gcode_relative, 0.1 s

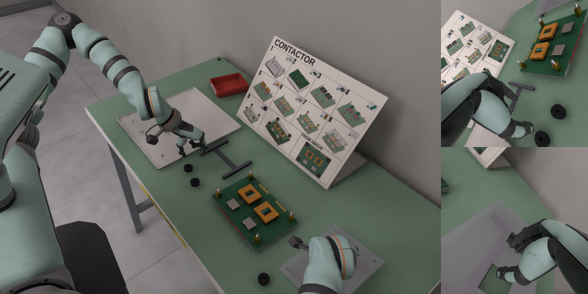R 625 -310 898, -1 0 -100, 99 11 -1, 34, tips 12 15 104, 17 62 105, 3 62 105. L 488 128 957, 0 0 -100, -91 41 0, 26, tips 13 -13 105, 12 -66 106, 5 -37 62. Base. Camera 211 -488 1647, 36 61 -70, 86 -51 0

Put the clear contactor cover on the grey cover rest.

T1 G91 G1 X-0.7 Y-0.5 Z-0.8 A0.0 B0.0 C0.0 S19.2
T2 G91 G1 X0.0 Y0.0 Z0.0 A0.0 B0.0 C0.0 S25.5
